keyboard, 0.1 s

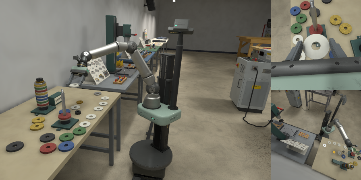R -382 375 1168, -19 69 -70, -96 1 26, 67. Base. Camera 601, 1 33 94, 100 -3 0

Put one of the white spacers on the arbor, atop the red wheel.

> a4 r9 s20 x10
